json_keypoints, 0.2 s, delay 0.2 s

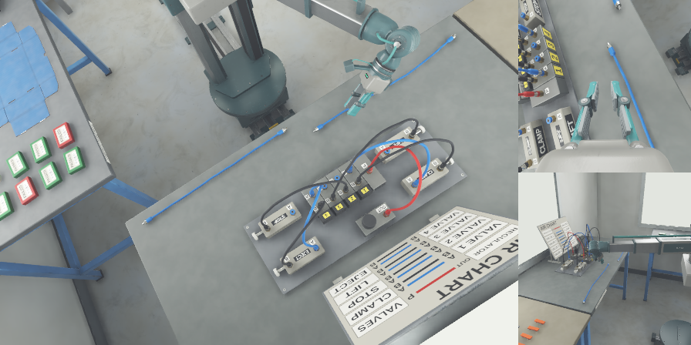R 759 106 80, 2 -64 -77, -89 33 -31, 21. Base. Camera 1158 -243 1066, -36 1 -93, 51 84 -19
{"arm": {"points": [755.8, 183.4, 172.0, 777.0, 99.7, 86.3, 740.6, 113.1, 73.8]}, "base": [0.0, 0.0, 0.000]}

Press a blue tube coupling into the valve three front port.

{"arm": {"points": [735.5, 174.7, 150.6, 756.3, 80.7, 76.1, 715.9, 84.4, 71.4]}, "base": [0.1, 0.0, 0.000]}
